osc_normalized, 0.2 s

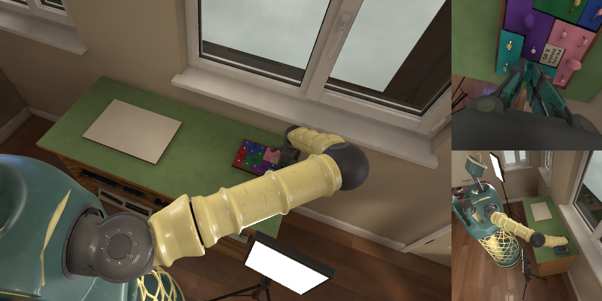R 666 -650 59, 0 0 -100, 96 -27 0, 12. Base. Camera -85 -411 1200, 57 3 -82, 13 -99 6

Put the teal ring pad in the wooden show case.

[0.001, -0.001, -0.030, 0.000, 0.000, 0.000, 1.00, 0.000, 0.000, 0.000]
